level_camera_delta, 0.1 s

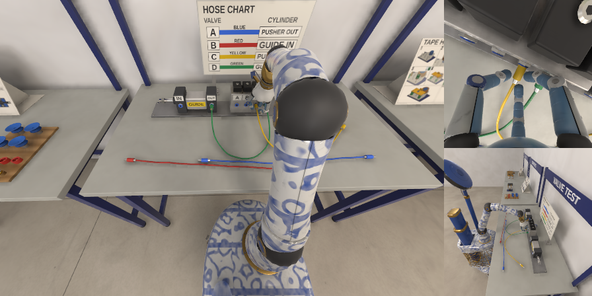R 167 436 573, -2 95 31, 100 3 -4, 22, tips 0 -21 146, 15 11 145, -15 10 145. Base. Head 0 53. Camera 505, 0 79 61, 100 0 0

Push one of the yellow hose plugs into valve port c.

R500500500500500500504t500501500i504500501m497501501 B500500500
